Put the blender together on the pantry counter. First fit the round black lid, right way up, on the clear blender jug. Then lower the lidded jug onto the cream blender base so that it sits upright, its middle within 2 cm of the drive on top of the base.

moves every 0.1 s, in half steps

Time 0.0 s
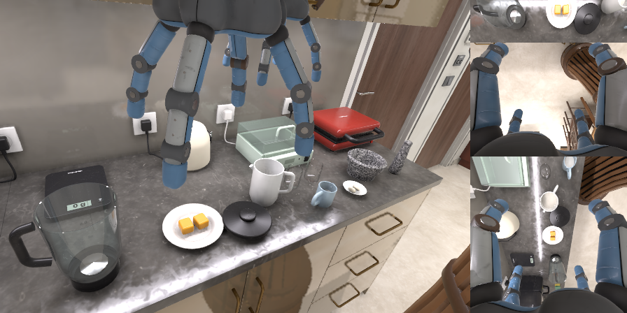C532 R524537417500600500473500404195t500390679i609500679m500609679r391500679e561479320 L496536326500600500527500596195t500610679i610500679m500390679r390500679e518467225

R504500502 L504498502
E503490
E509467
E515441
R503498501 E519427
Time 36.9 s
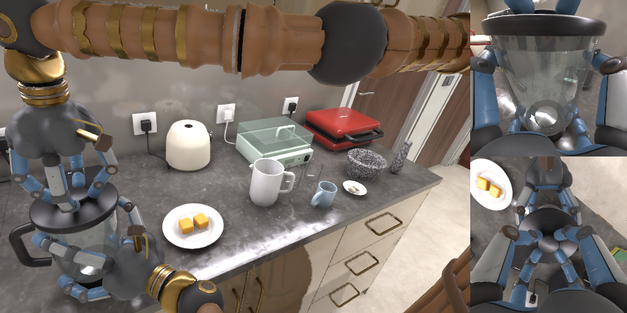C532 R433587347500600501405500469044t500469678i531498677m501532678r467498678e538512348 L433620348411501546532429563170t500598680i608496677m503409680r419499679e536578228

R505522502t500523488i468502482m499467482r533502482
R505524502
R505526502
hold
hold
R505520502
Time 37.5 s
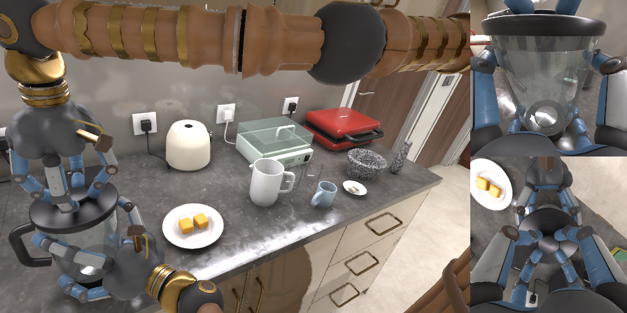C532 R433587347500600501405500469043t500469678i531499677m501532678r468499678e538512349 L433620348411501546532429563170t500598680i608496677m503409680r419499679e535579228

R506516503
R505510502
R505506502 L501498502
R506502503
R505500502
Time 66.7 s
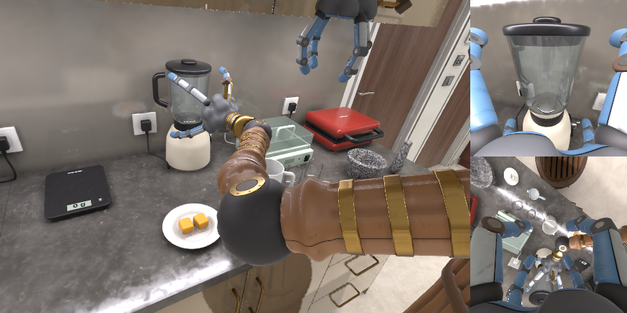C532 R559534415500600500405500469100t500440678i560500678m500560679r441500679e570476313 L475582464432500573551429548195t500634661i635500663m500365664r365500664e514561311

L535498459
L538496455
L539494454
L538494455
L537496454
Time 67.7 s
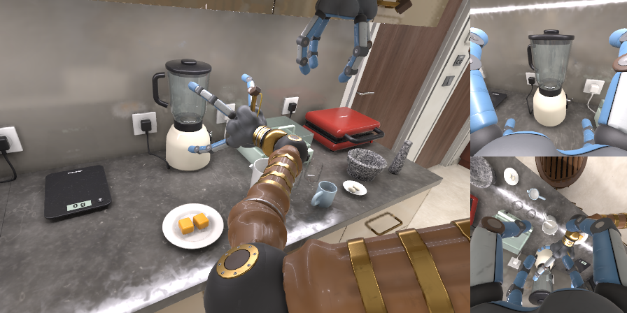C532 R559534415500600500405500469100t500440678i560500678m500560679r441500679e570476313 L493580440432500573551429548195t500634661i635500663m500365664r365500664e512567289

L518490470
L515492476
L512494485
L506496490
L504498495
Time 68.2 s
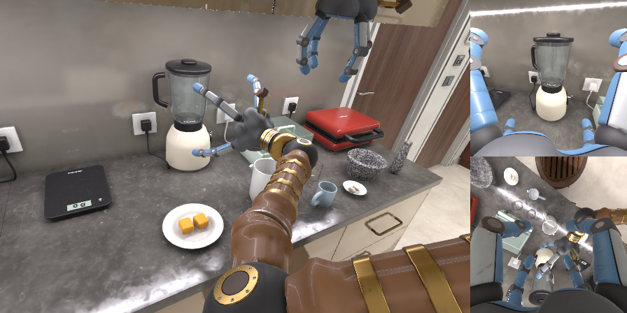C532 R559534415500600500405500469100t500440678i560500678m500560679r441500679e570476313 L496578434432500573551429548195t500634661i635500663m500365664r365500664e512568284

hold
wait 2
L503498501
L504498503
L502500504
hold
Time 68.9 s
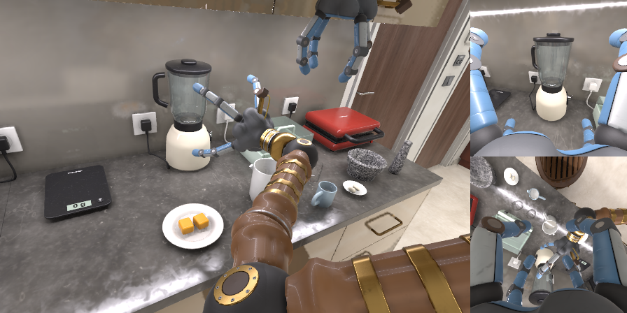C532 R559534415500600500405500469100t500440678i560500678m500560679r441500679e570476313 L497578434432500573551429548195t500634661i635500663m500365664r365500664e512568284

L503498501
hold
hold
hold
hold
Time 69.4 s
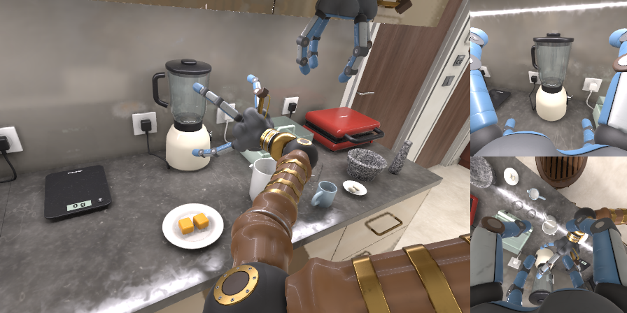C532 R559534415500600500405500469100t500440678i560500678m500560679r441500679e570476313 L497578434432500573551429548195t500634661i635500663m500365664r365500664e512568284

hold
hold
hold
hold
hold
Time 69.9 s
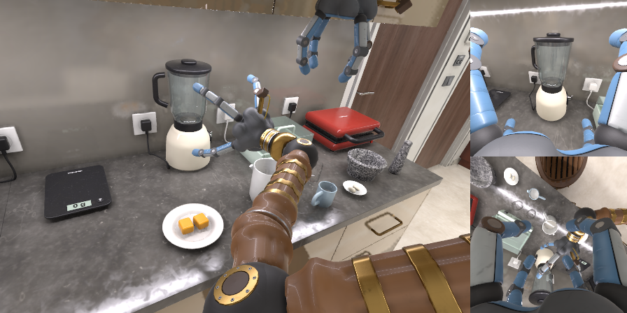C532 R559534415500600500405500469100t500440678i560500678m500560679r441500679e570476313 L497578434432500573551429548195t500634661i635500663m500365664r365500664e512568284

done
